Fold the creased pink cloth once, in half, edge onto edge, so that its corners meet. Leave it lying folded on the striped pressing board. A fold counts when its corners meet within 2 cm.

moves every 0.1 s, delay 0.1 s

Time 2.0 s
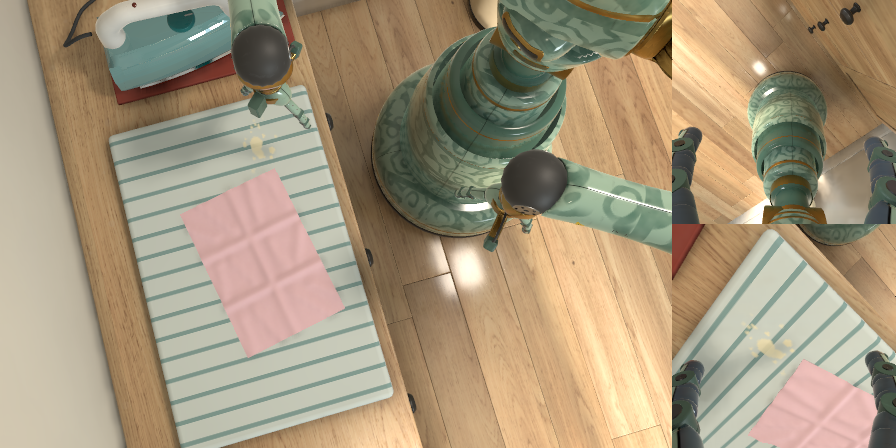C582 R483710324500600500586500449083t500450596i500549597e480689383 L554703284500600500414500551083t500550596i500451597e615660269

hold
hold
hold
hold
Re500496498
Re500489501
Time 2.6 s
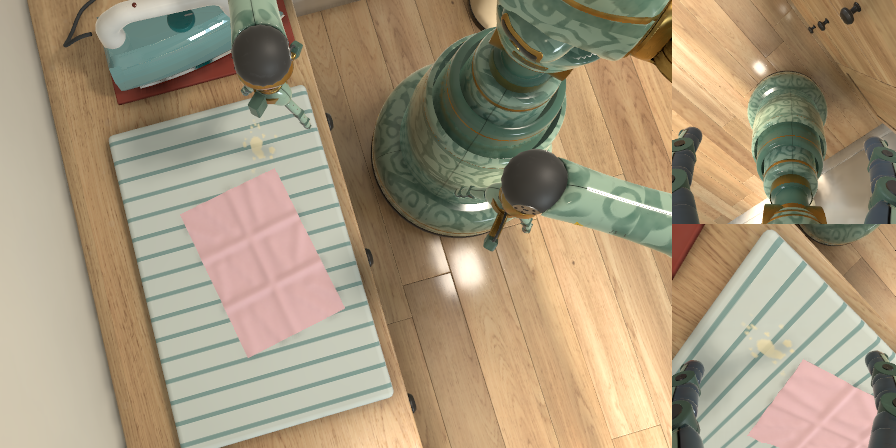C582 R483710324500600500586500449083t500450596i500549597e480689383 L554703284500600500414500551083t500550596i500451597e615660269

Re500486503 Le499504499
Re499486504
Re500487502
Re500488501
Re501487501 Le500499500
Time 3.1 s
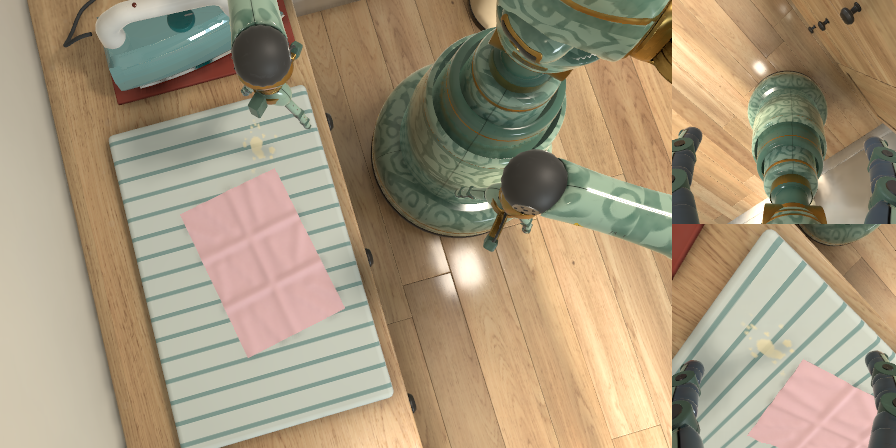C582 R483710324500600500586500449083t500450596i500549597e480681385 L554703284500600500414500551083t500550596i500451597e615660269

Re501487501 Le499501500
Re502487500
Re502486500
Re502486499
Re502487499
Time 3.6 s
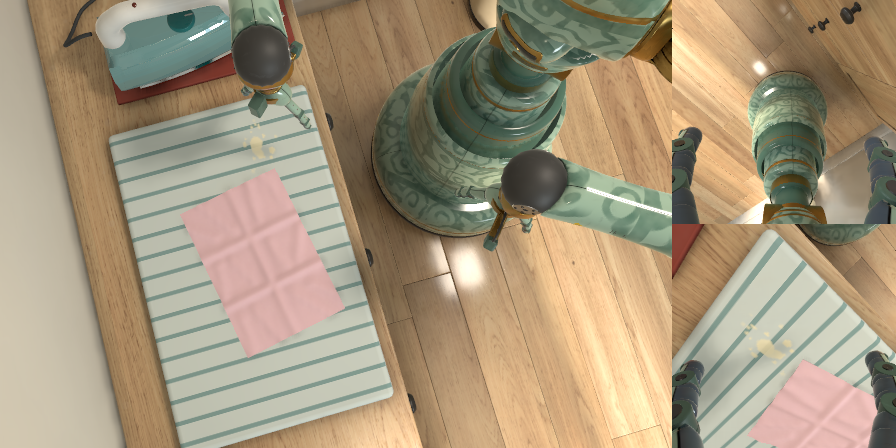C582 R483710324500600500586500449083t500450596i500549597e481674387 L554703284500600500414500551083t500550596i500451597e615660269

Re502488500
hold
hold
hold
R497501494500495500500t500506500i500491500 L494501502499502501500t500493500i500510500
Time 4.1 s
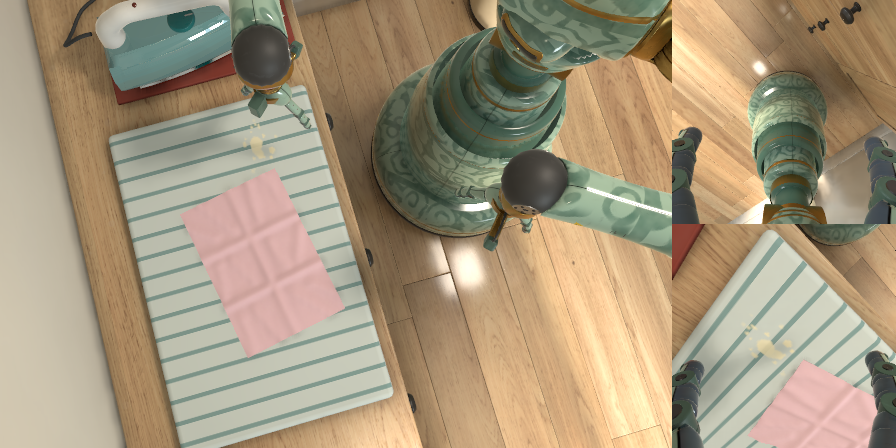C582 R483710324500600500586500449083t500450596i500549597e482671387 L554704284500600500414500551083t500550596i500451597e615660269

R492504486500490500500t500512500i500488500 L487503504497504503500t500488500i500512500
R489507481500487500500t500511500i500489500 L481504505496506504500t500489500i500511500
R487508478500484501500t500510502i500486502e500494476 L478505506496507504500t500491499i500510499
R487508478500483501500t500498500i500498500e501494475 L478505506495507504500t500493500i500511500
R488508479500483500500t500498499i500501499e501498475 L479505506495507504500t500495500i500511500
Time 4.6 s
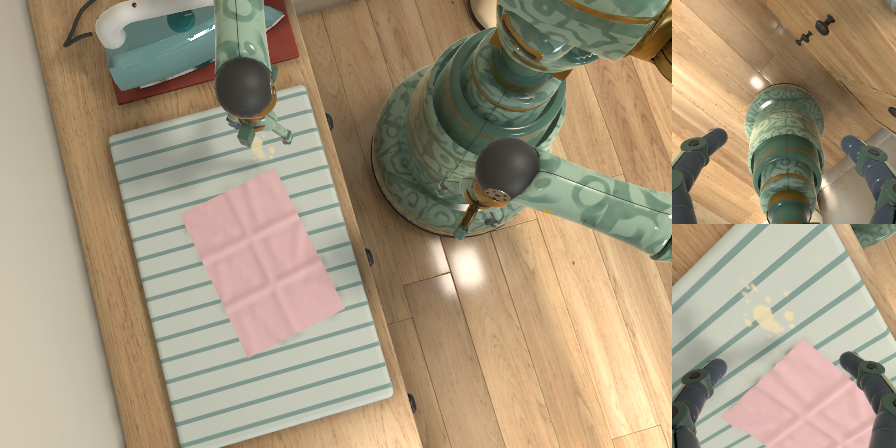C582 R475714314500600501596500473058t500464598i500533598e481668377 L543706287493600493420499561055t500534596i500468597e606660270

R488509480500482500500t500499498e501502476 L481506506495507504500t500495500i500512500
R489509481499482500500t500506500i500492499e502501477 L482506505495508505500t500494500i500510500
R490509483499483500500t500523499i500468494 L483506505495508505500t500493500i500505500
R491509484500483501500t500501500i500502500 L484506505496507504500t500492500i500504500
R491509485500482501500t500494499 L486506504496507504500
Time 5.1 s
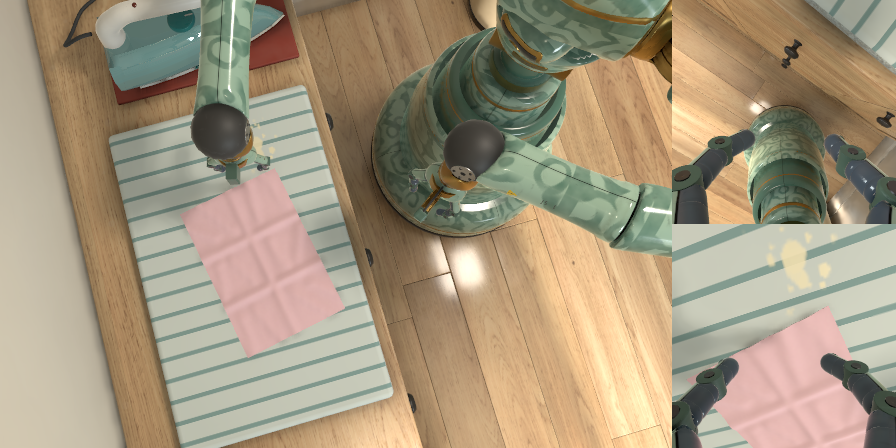C582 R468720303500600500600500506032t500475597i500518596e482670365 L532710290484598486430498571034t500525597i500480597e597662272

R492509486500482500500 L487506504495507505500t500491498i500517495
R494509488500483500500 L488506504495508505500t500496500i500501500
R494509489500483500500 L490506503495508504500t500488497i500514495
R495508492500486500500 L493505502496506503500t500501501i500493502
R498506494500489501500 L495504502497504503500
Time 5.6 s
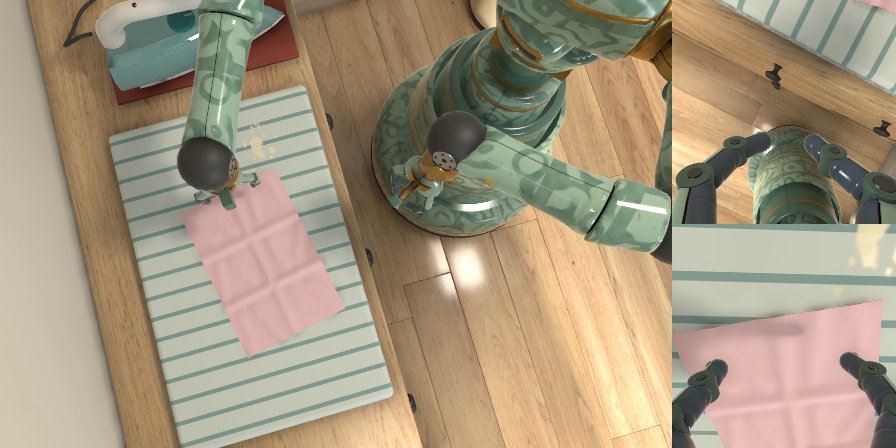C582 R464726297501600501593499537061t500464596i500535597e483673356 L525713291474595481441500581012t500514595i500491595e593664273

R500503498499494501500 L498502502
R501500500 L501500501500501501500
R501499501500500500500 Li500498500
hold
hold
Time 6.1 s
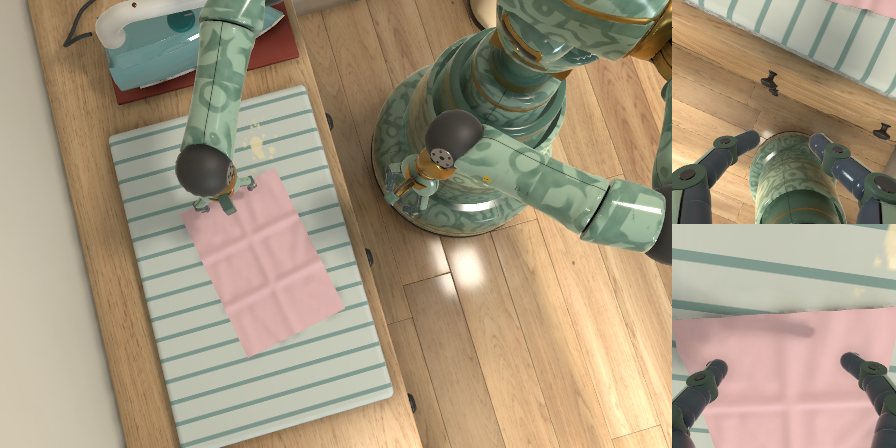C582 R463727296500600500591500542061t500464596i500536597e483674356 L524714291472594481442499582027t500519597i500482597e593664273

hold
R502498501
R503497501 L503499501
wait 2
L501499500
hold
R502503501
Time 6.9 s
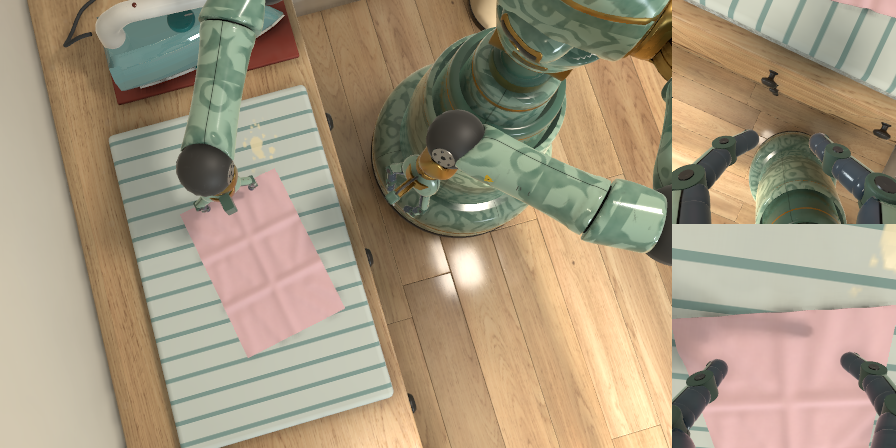C582 R463726296500600500591500542061t500464596i500536597e483674356 L525714291472594481442500582027t500519597i500481597e593664273

R502512502
R502517502
R501515501
R501510500
R502506500
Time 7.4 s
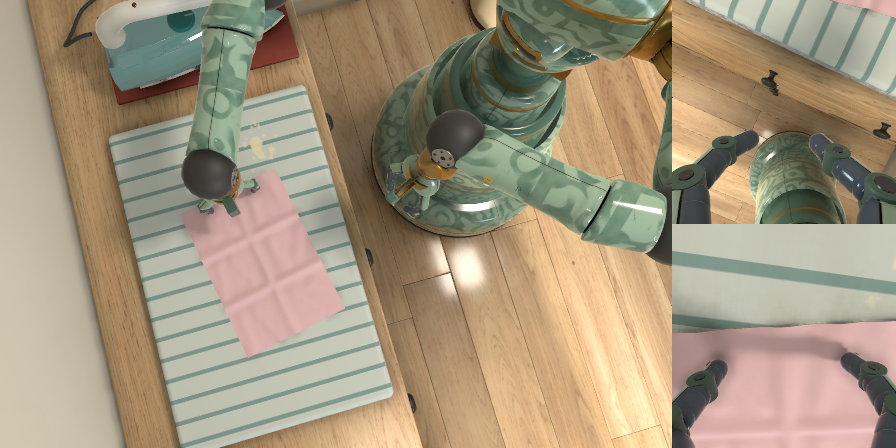C582 R463734296500600500591500542061t500464596i500536597e483677355 L525714291472594481442500582027t500519597i500481597e593664273

R502503501
hold
hold
R505501501500503500500e501497497
R509501501500508500500i500501501
R513501500500512501500
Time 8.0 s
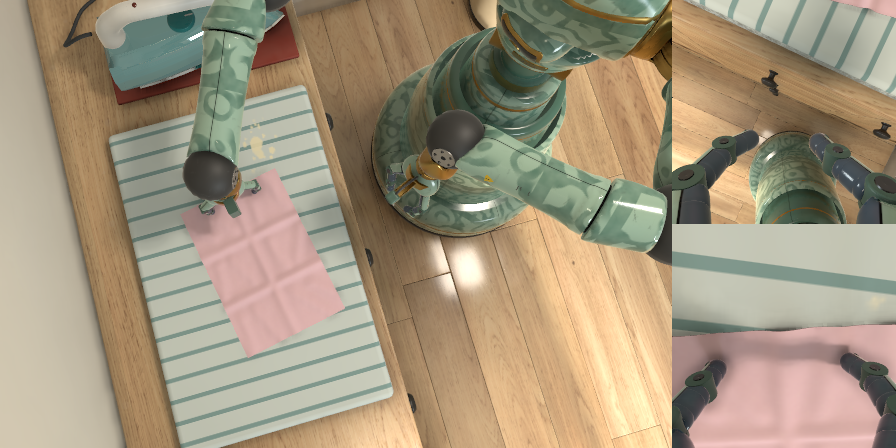C582 R464734296501600500592499539060t500463596i500534597e483676355 L525714291472594481442500582027t500519597i500481597e593664273

R517501500500515501500t500501501
R519502500500516500500i500505500
R519502500500516500500i500507500
R518502500500517501500t500501500i500509500
R518502500500517501500i500510500
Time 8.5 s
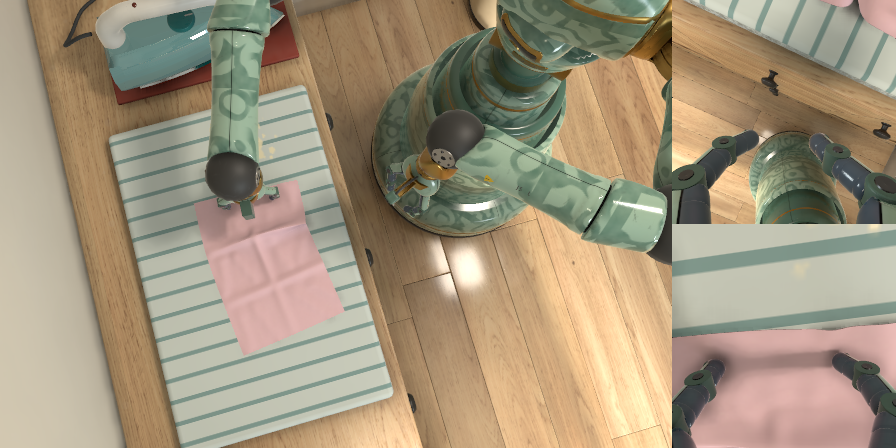C582 R473734296500600500599499512058t500462597i500531597e483675356 L525714291472594481442500582027t500519597i500481597e593664273

R519502500500516500500t500502500
R518502500500516500500i500512499
R515502501500513501500i500512499e502495498
R511500501500508501500i500512499
R507493501500504500500i500512499
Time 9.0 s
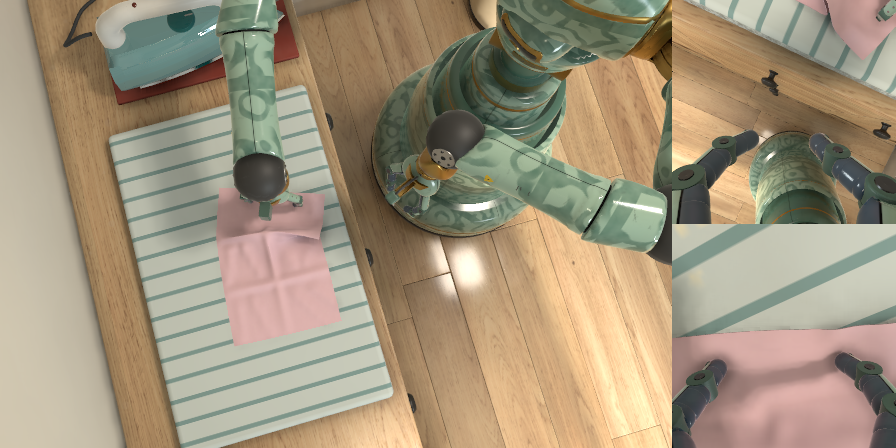C582 R480734295500600500599500485059t500464597i500534597e483673356 L525714291472594481442499582027t500519597i500481597e593664273

R503484500i500509499
R501475501i500498500
R501472501t500499500i500493501
R502481501
hold
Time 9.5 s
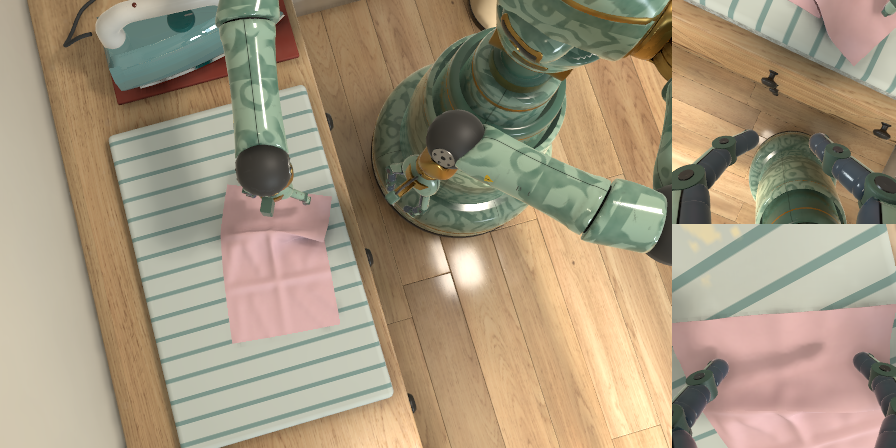C582 R481724295500600500599500483065t500464597i500539597e484669358 L525714291472594481442500582027t500519597i500481597e593664273

Ri500498500
hold
R501499501500499501500t500503500i500495500 L500499501
R497498501500496501500t500510500i500489500 L494501501
R493498501500492500500t500510500i500488500 L486504500
R490498501500487500500t500508500i500489500 L478506500
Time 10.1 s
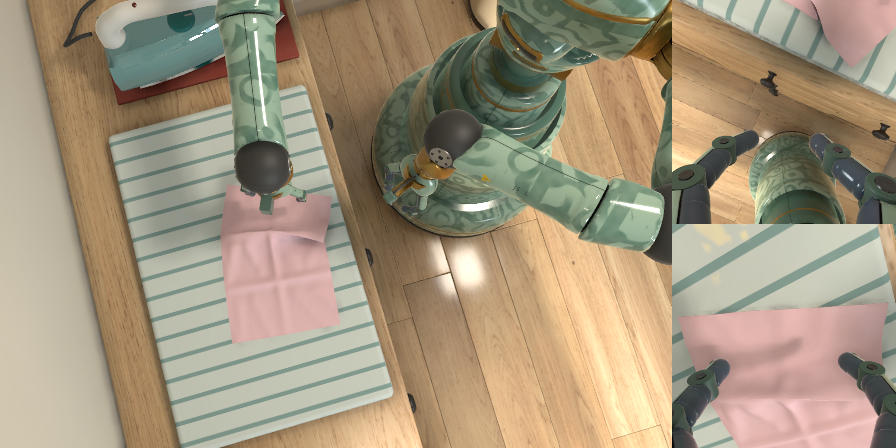C582 R480723295500600500599500487050t500469597i500530597e483669358 L522714292472594481442500582027t500519597i500481597e590665274

R488498501500484500500t500505500 L475507501499499500500
R488498502500483500500t500504500i500495500 L475507501
R489499502500483500500t500504500i500495500 L476508500
R490500501500483500500t500505500e501501495 L478508500
R491501501500483500500t500505499i500493498 L480508501
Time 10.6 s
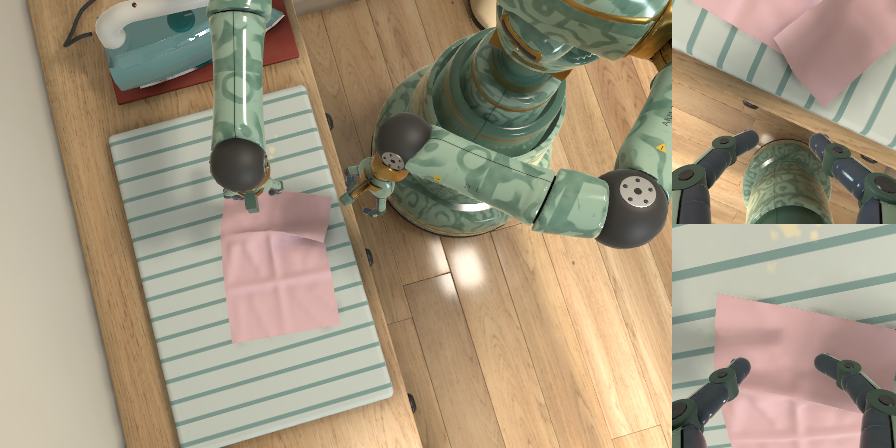C582 R473723296500600500598500518032t500478597i500520597e483671358 L508719292472594480442500581027t500519597i500481597e578670280

R492501501500484501500t500514496i500481493 L482508501500499501500
R492503502500484501500t500501500i500501500 L484508501
R493503501500483500500 L485508500
R495504501500483500500 L487508500500500500500
R496504501500486500500 L491507500
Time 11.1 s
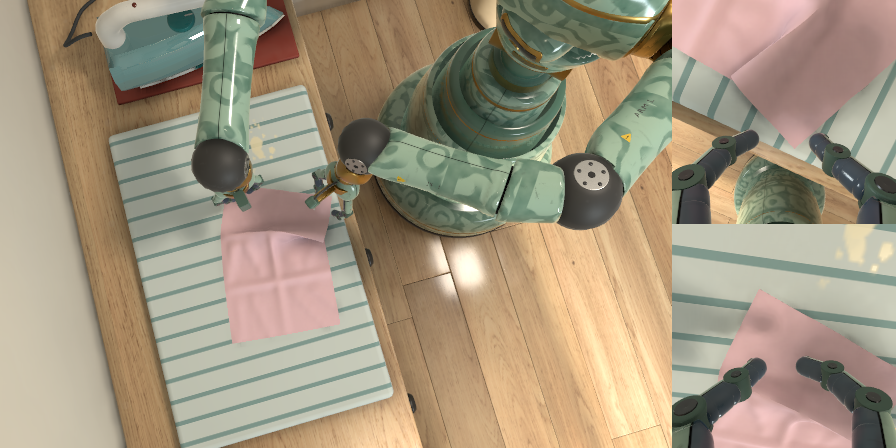C582 R468725296500600500587500549022t500483596i500516596e483673358 L498724292472594480441500581027t500519597i500481597e570675286

R497503501500490500500 L494505501500499500500
R500501501500494500500 L498502501
hold
hold
hold
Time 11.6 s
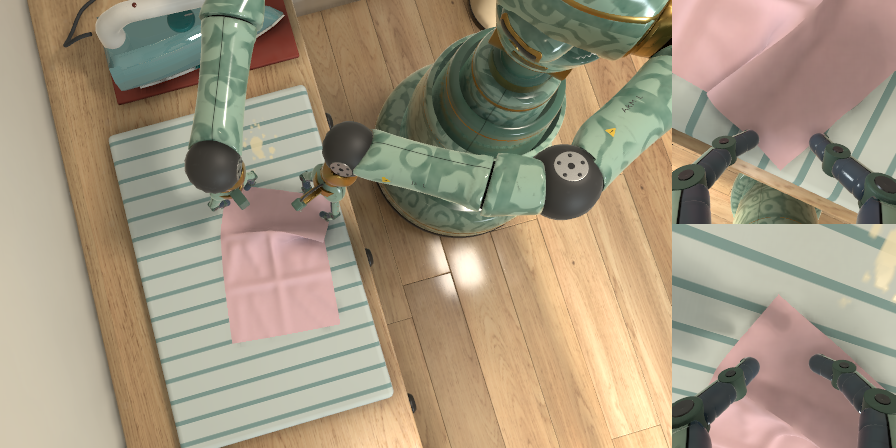C582 R466726297500600500580500560026t500481596i500519597e483674358 L495726292473594480440500580027t500519597i500481597e569677288

R501509501 L501509500e498504502
R501518501 L501519500e498509502
R501517500 L501517501
R502512500 L502512501
R502508501 L502508501
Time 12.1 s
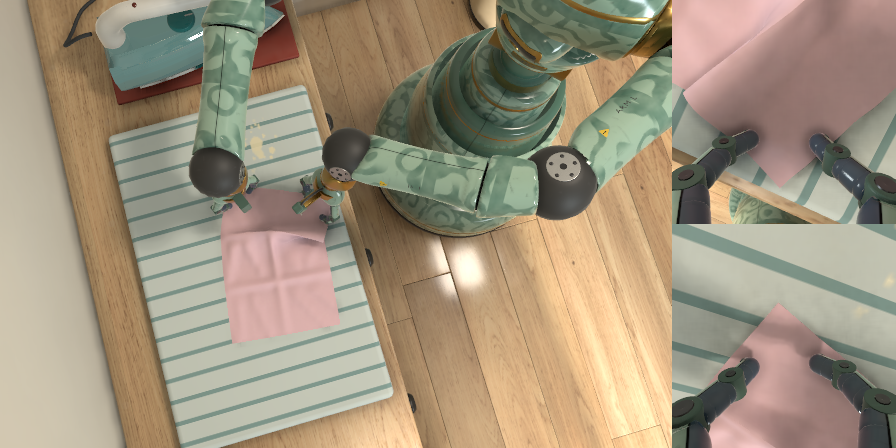C582 R466733297500600500580500560026t500481596i500519597e482677357 L495733292473594479440500580027t500519597i500481597e568680288

R502505501 L501505501
R504503501e501499496 L499504501
R506503500 L497504501
R509503499 L494503501
R510503499t500502500i500502501 L492503501t500497499i500506499
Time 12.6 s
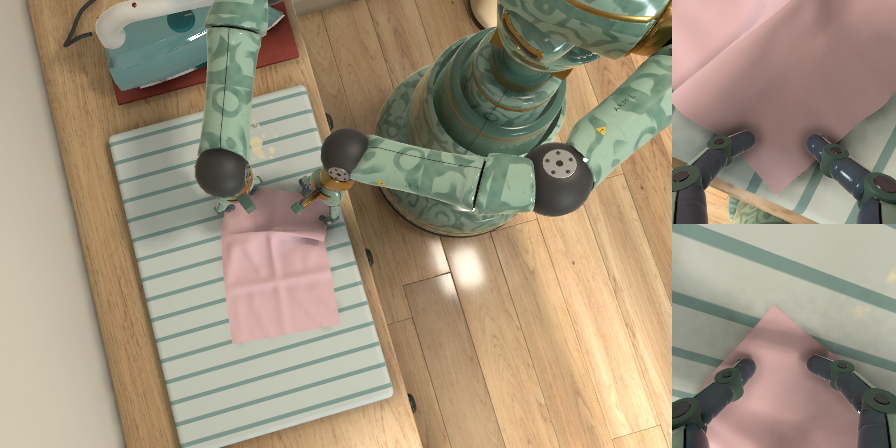C582 R468734296500600500580500560027t500479596i500517596e483676356 L493734293473594479440500580026t500517596i500479596e566681290

Rt500503500 L495503501t500493498i500514497
Lt500489496i500520493
Rt500504500i500503501 Lt500491497i500517495
Ri500504502 Lt500496500i500504500
Rt500505500 Lt500505504i500490505
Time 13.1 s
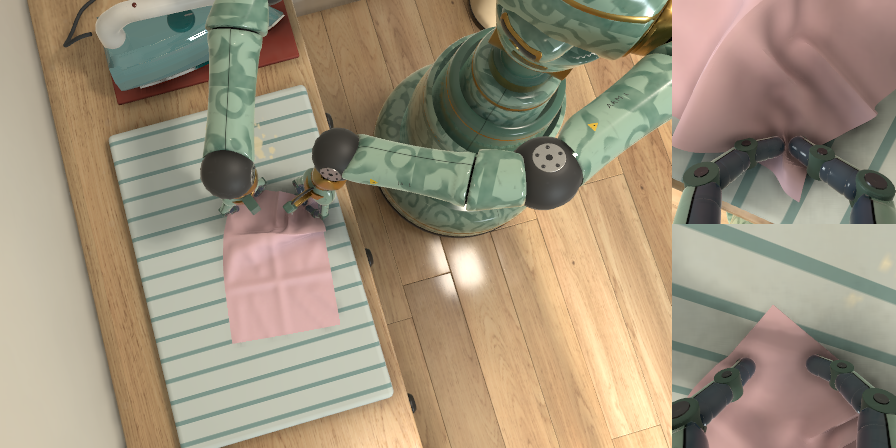C582 R469734296500600500580500560027t500479596i500517596e483676356 L492735293472594480440500580001t500507592i500496592e565682292

Ri500504502 Li500491505
Ri500505502 Lt500504503
Li500496502
Rt500508499i500497501 L501502500t500501501i500499501
Rt500506500i500496501 L501503500t500497500i500505499
Rt500506500i500495500 L501504500t500493497i500512495
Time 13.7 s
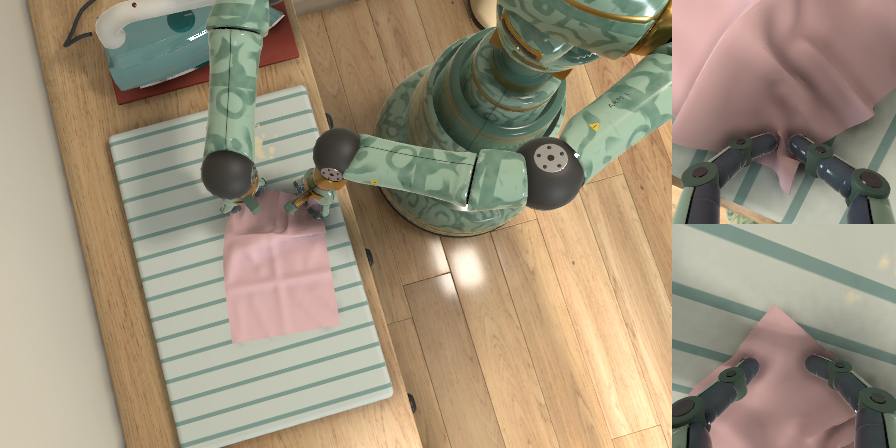C582 R469734296500600500580500560021t500484597i500515597e483676356 L492734293472594479440500580005t500507594i500492595e565682292

Rt500505500i500495500 Lt500490496i500515493
Rt500501500i500495500 Li500513494
Ri500495500 Lt500491497i500512494
Ri500494500
Li500513494
Rt500504499i500495499
Rt500510497i500488495 Li500513493
Rt500516494i500481490 Lt500490496
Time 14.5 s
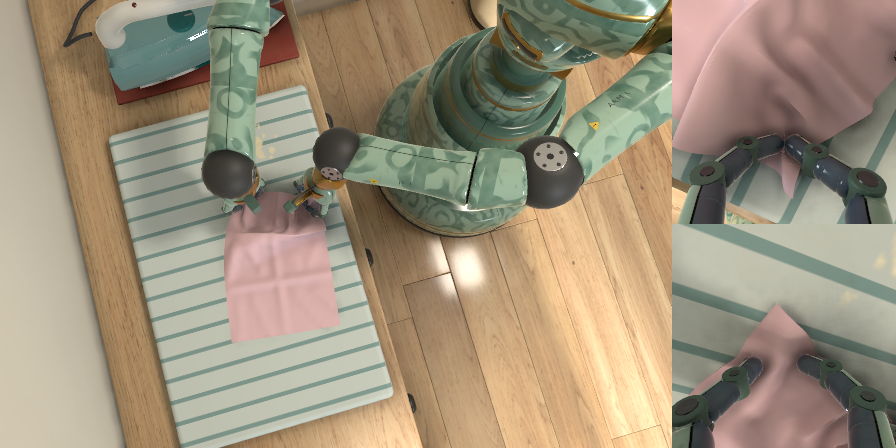C582 R469734296500600500580500560017t500484597i500511597e483676356 L492734293472594480440500580000t500506594i500495594e565682292

Rt500516494i500483491
Ri500489494
Rt500510496
Ri500490495
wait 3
R502496502 L502498499500500500500
R502490503 L503492500501499501500
